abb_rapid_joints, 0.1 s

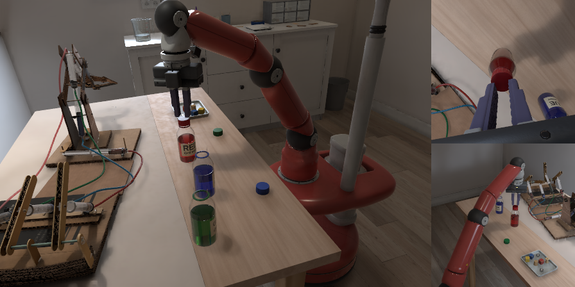R joints -26 31 -11 34 6 115 140, 545 199 147, 0 0 -100, -86 51 0, 16. Torso joints 189. Camera 657 916 443, -23 -85 -48, -96 29 -5
MoveAbsJ [-26.3,30.8,-10.5,34.4,5.9,114.9,140.4], vmax, fine, tool0;
g_MoveTo 16.3;
Set_torso [188.9];

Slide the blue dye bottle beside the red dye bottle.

MoveAbsJ [-25.6,28.4,-4.9,37.0,2.5,111.1,127.5], vmax, fine, tool0;
g_MoveTo 56.3;
